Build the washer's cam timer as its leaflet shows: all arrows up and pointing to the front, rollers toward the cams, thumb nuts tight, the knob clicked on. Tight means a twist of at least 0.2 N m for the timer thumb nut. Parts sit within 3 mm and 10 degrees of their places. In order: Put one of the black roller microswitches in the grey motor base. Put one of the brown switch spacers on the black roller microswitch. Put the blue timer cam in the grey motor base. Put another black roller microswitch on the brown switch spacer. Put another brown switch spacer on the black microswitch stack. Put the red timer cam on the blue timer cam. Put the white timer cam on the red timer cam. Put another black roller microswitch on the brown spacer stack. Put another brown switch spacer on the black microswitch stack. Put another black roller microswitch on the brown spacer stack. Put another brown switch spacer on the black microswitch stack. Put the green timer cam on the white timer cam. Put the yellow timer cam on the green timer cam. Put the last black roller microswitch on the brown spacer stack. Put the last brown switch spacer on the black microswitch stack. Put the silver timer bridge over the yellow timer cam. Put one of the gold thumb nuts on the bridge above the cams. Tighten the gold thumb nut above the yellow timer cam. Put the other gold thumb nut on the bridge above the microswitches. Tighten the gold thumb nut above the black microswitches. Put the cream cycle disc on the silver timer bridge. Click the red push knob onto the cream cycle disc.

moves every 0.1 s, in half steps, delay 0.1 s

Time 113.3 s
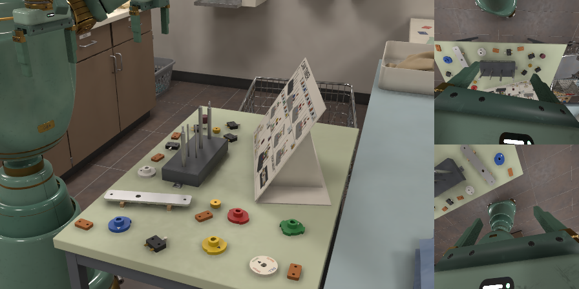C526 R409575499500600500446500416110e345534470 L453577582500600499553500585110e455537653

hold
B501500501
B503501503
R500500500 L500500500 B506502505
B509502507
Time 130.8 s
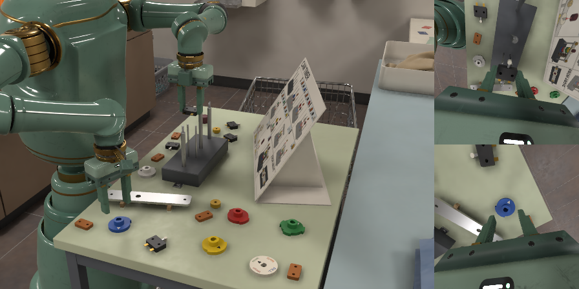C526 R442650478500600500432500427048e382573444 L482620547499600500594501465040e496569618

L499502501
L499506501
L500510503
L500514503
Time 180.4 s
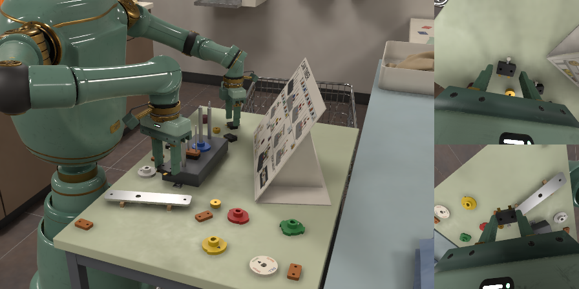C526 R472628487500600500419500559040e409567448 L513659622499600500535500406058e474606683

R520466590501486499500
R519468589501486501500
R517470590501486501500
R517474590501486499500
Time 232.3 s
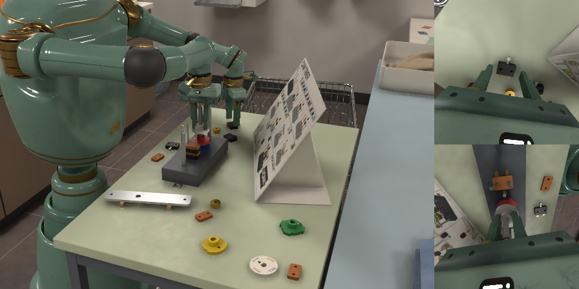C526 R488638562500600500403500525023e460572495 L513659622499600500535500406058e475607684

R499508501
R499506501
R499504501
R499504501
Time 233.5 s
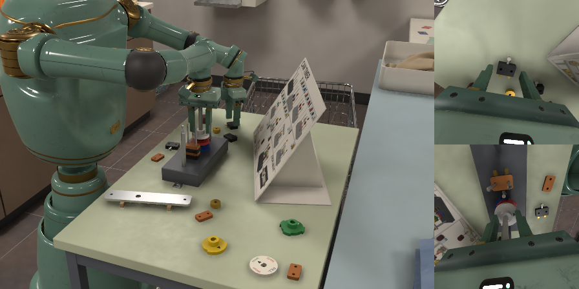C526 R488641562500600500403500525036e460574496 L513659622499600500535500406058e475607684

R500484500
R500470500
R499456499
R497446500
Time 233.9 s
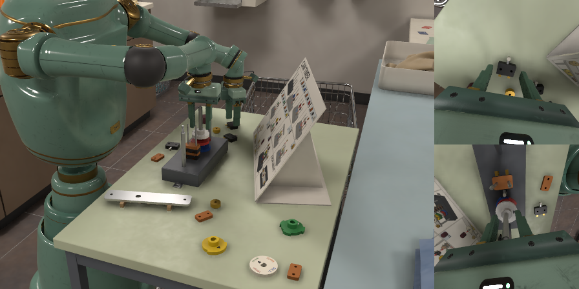C526 R488636562500600500403500525036e460572496 L513659622499600500535500406058e475607684

R497444500
R497444500
R499444501
R500452500
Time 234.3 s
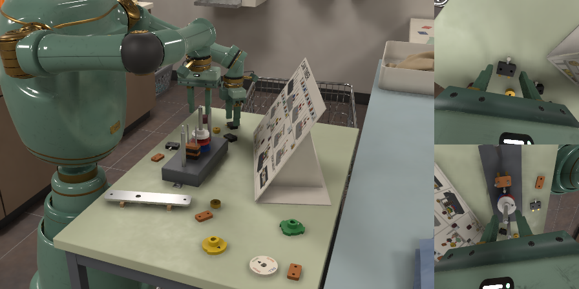C526 R487624562500600500403500525036e459564495 L513659622499600500535500406058e475607684

R500464500
R500478500
hold
R499498501
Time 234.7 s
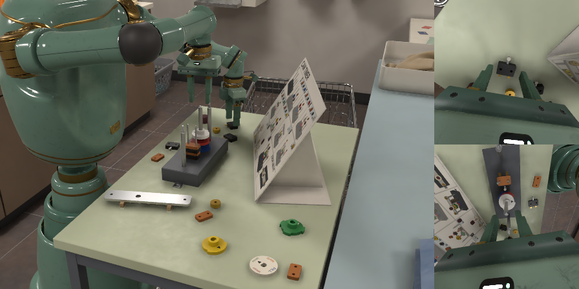C526 R488618562500600500403500525036e459559495 L513659622499600500535500406058e475607684

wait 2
R499498493500500500504
R502498485
R501496472500502500500
R500492459500506500500
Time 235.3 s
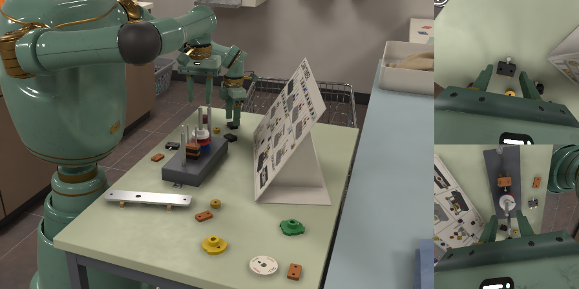C526 R488617560500600500403500525040e458559494 L513659622499600500535500406058e475607684

R502490443500512500500e481502455
R504490431500518500500
R505496420500522500500
R504500410500524500500
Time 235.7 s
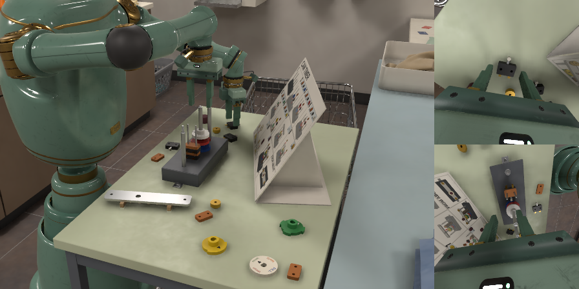C526 R488616549500600500406500533040e454559485 L513659622499600500535500406058e475607684

R504506404499524501500
R506510400499526501500
R507512404500526500500
R504514407500524500500
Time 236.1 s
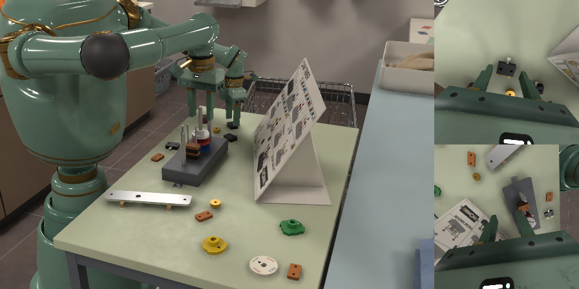C526 R490617528500600500413500550040e445560471 L513659622499600500535500406058e475607684

R504516407497524500500
R504520407497526500500
R502532411500526500500
R504544415500526500500
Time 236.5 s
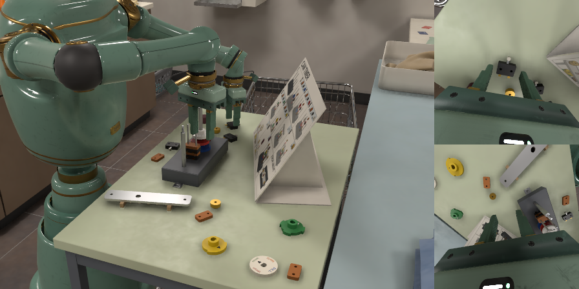C526 R491621508500600500424500565040e435562461 L513659622499600500535500406058e475607684

R503558427499524499500
R503570441499524499500
R502582458500522500500
R501588472500516500500
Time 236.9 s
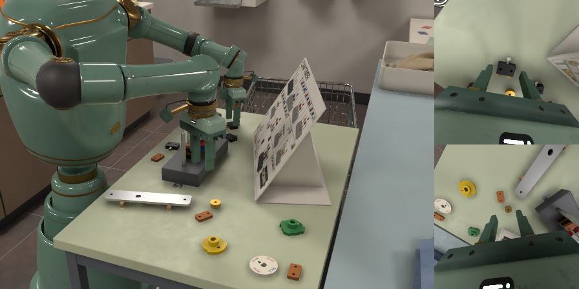C526 R491633492500600500438500578040e429569456 L513659622499600500535500406058e475607684

R501586486499510499500
R500578494
R499560499
R500544500
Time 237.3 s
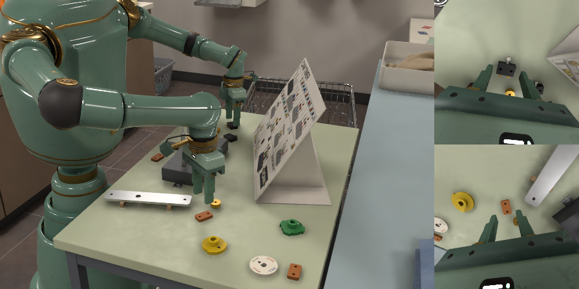C526 R492652487500600500445500584040e429579456 L513659622499600500535500406058e475607684

R500528500500500500500
R499516501
R499506501
hold
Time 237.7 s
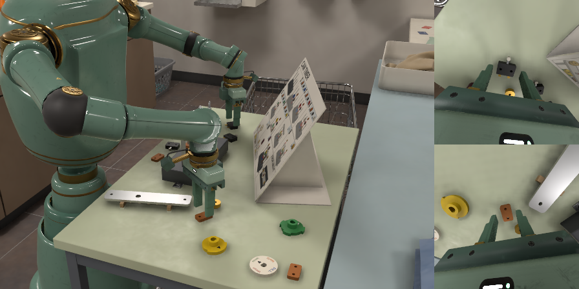C526 R492659487500600500445500584040e429583457 L513659622499600500535500406058e475607684

hold
hold
L499504501
L499506501
L497508500
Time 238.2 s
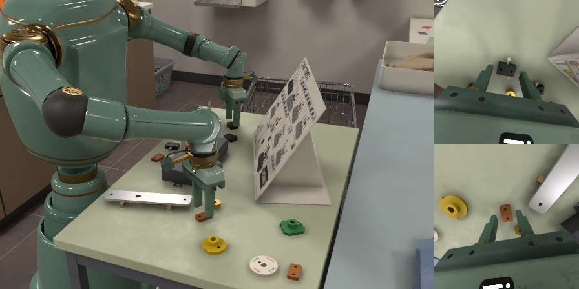C526 R492659487500600500445500583040e429583457 L513660622499600500535500406058e475607684

L497510500
L499510501
L500510503
L500508500
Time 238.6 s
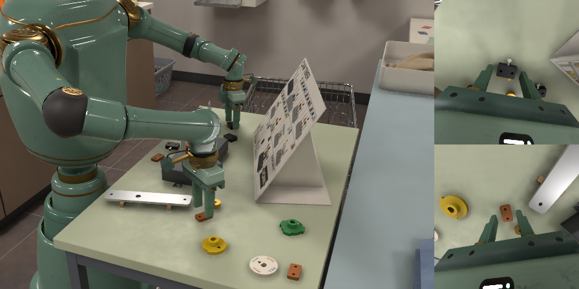C526 R492659487500600500445500583040e429583457 L513662622499600500535500406058e474608684

hold
L500502500
hold
hold
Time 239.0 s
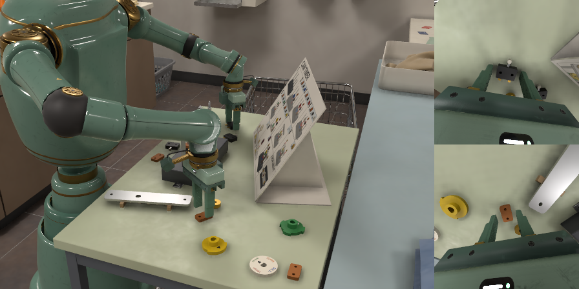C526 R492659487500600500445500583040e429583457 L513663622499600500535500406058e474609683

hold
hold
hold
L497498500
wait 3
L500500500500500500471
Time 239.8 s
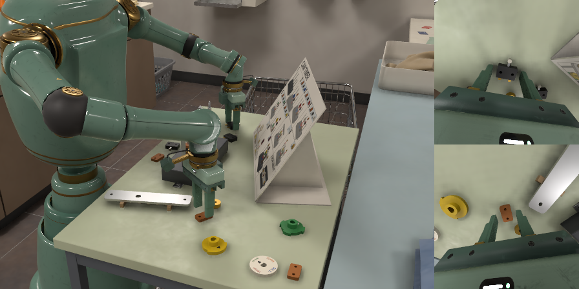C526 R492659487500600500445500583040e429583457 L513663622499600500535500406058e474609683

hold
hold
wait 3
L499494501
L497488500
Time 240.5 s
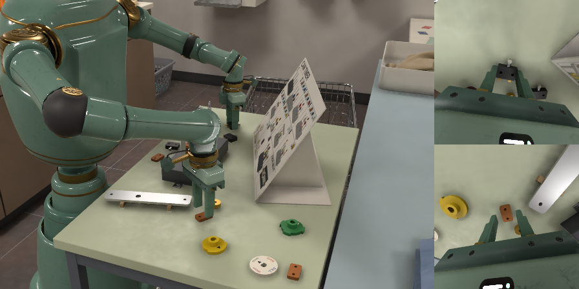C526 R492659487500600500445500583040e429583457 L513663622499600500535500406040e474609683

L497476500
L499466501
L499454501500494500500
L499444499500490500500
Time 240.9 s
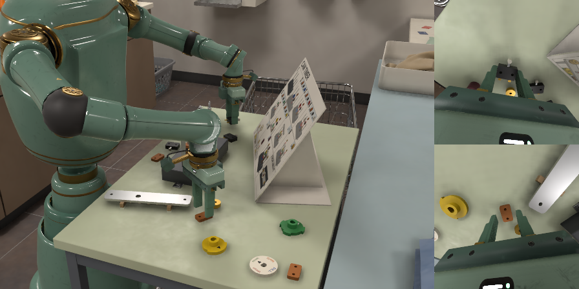C526 R492659487500600500445500583040e429583457 L513657622500600500535500406040e475606684

L497434494500486500500
L496424490500480500500
L491418481501478501500
L486418470500478503500
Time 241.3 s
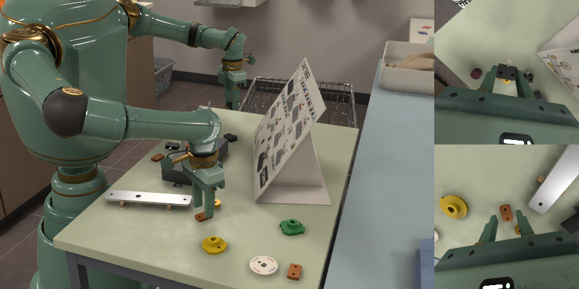C526 R492659487500600500445500583040e429583457 L512642621500600500547500412040e478599685

L482422457499478501500
L477428448500478500500
L471440439501478501500
L466452431500478500500
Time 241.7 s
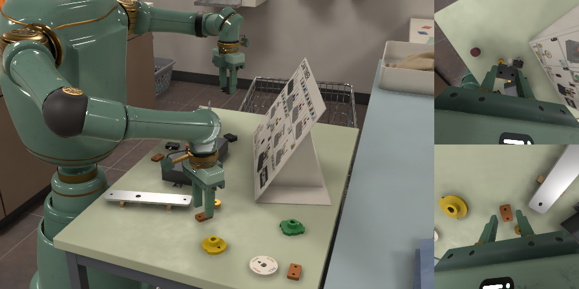C526 R492659487500600500445500583040e429583457 L508626611500600500561500421040e486588680

L464460425499478501500
L461464425499478501500
L461468422499478501500e530468429
L462474421500478500500e526474425
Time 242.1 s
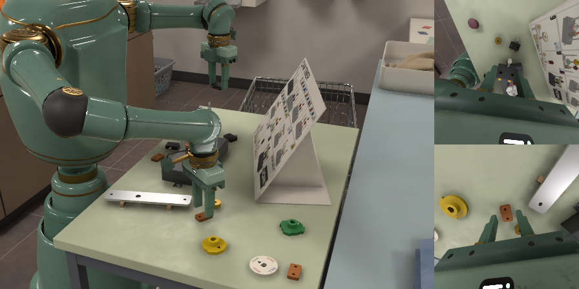C526 R492659487500600500445500583040e429583457 L500618595500600500573500432040e494579667

L462480418500478500500
L465482415497478500500
L467488414497478500500
L468492412499478501500
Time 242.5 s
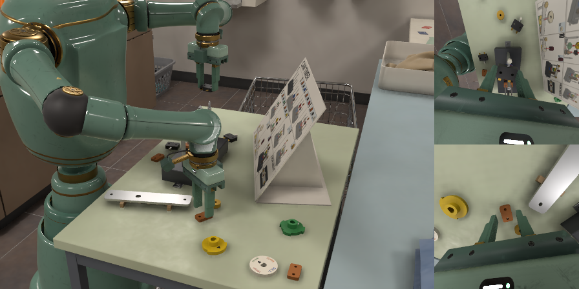C526 R492659487500600500445500583040e429583457 L492614577499600500584501445040e498573650

L470498411500478500500
L472502414499478499500e497496414
L475512420497482500500
L479522427497486500500
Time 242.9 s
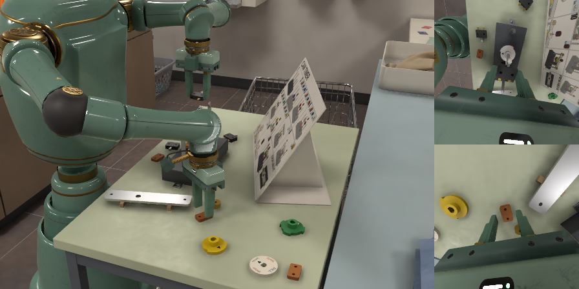C526 R492659487500600500445500583040e429583457 L485614558499600501592501460040e499568630

L484532444497492500500
L486540461497496500500
L491538481
L497532494
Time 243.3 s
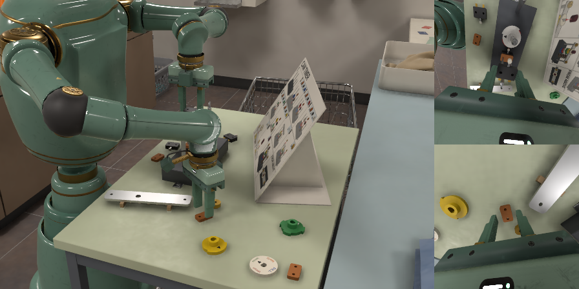C526 R492659487500600500445500583040e429583457 L482621547499600500594501465040e497572618

L501524501
L501516501
hold
hold
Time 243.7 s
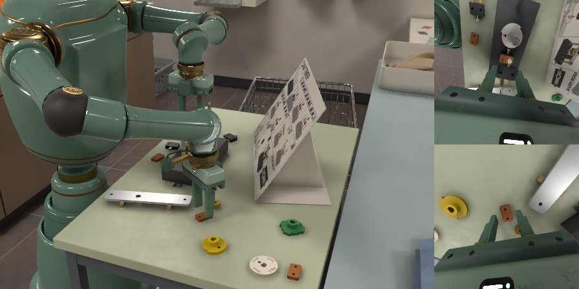C526 R492659487500600500445500583040e429583457 L482626547499600500594501465040e497577618

hold
L499500501
L497502503
L497502503500498500500
L499502501
L500504500
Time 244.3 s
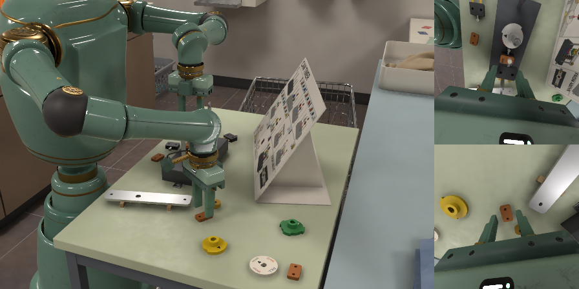C526 R492659487500600500445500584040e429583457 L482626547499600499594501465040e497577618

L500506500
L497508500
L497508500
L499506501
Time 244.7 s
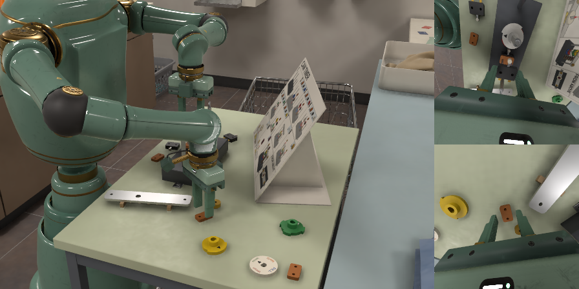C526 R492659487500600500445500583040e429583457 L482628547499600500594501466040e496578618

L499506501
L499510501
L499510501
L499508501
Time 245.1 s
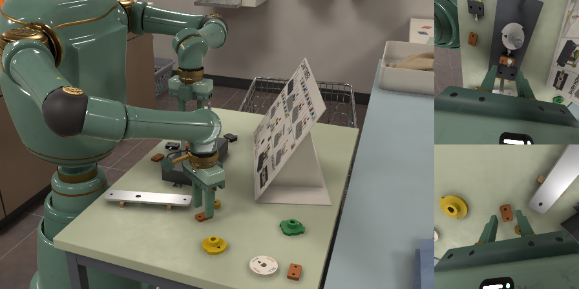C526 R492659487500600500445500583040e429583457 L482630547499600500594501466040e496579618

L497508500
L497510500
L497512500
L499512501e497516500
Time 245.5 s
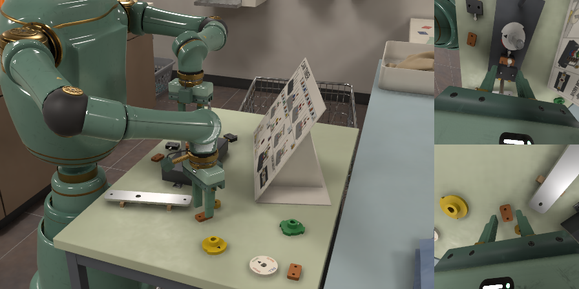C526 R492659487500600500445500583040e429583457 L482632547499600499594500466040e496581618

L499510501e497516500
L500510500
L499510499
L497510500
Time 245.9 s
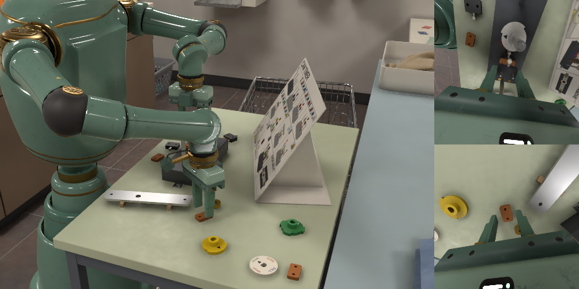C526 R492659487500600500445500583040e429582457 L482635547499600500594501466040e496584618

L497508500
L497510500
L497510500
L499510501
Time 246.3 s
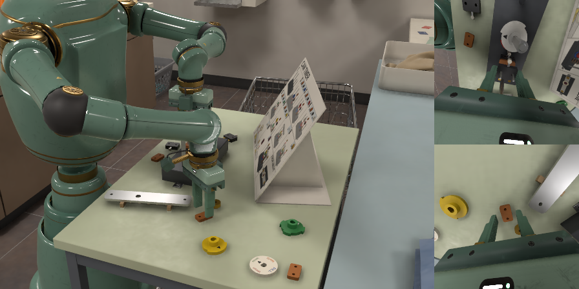C526 R492659487500600500445500583040e429582457 L482637547500600500594500466040e495585618

L499510501
L499510501
L499508501
L499510501
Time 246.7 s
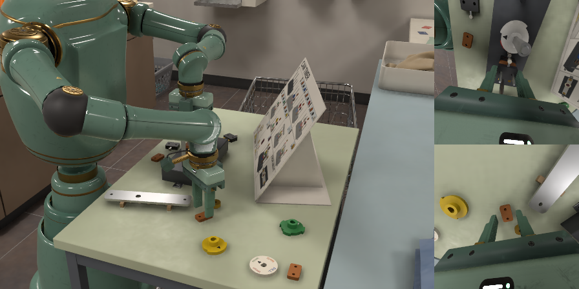C526 R492659487500600500445500583040e429582457 L482639547499600499594500466040e495587618

L499510501
L500510500
L500510500
L497508500
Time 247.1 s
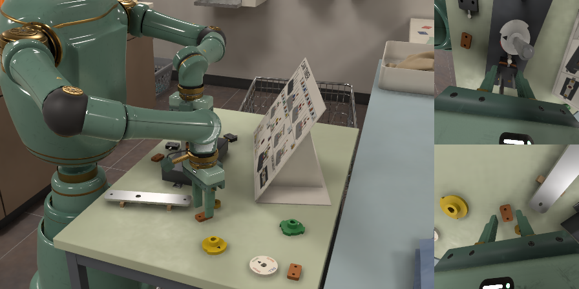C526 R492659487500600500445500583040e429582457 L482641547499600500594501466040e495589618

L497506500
L497504500
L497504500
hold
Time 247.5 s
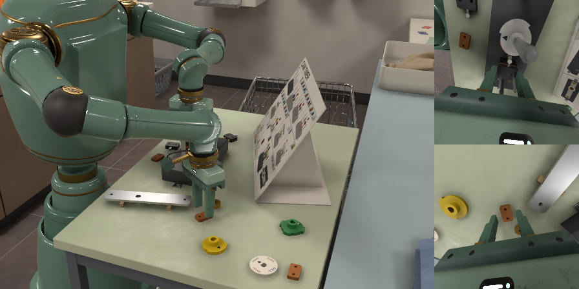C526 R492659487500600500445500583040e429582457 L482643547499600500594500466040e495590618

hold
L500498500
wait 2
L499500501
L499500501500500500515
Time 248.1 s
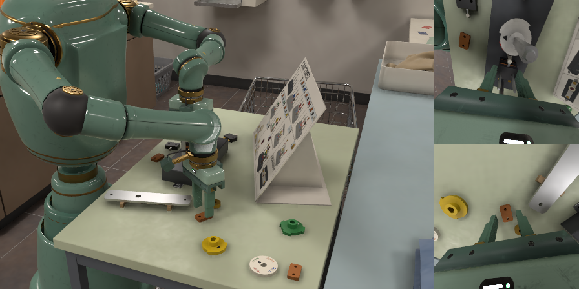C526 R492659487500600500445500583040e429582457 L482643547499600500594501466040e495590618

L499500501500500500513
hold
hold
L500498500
L500490500
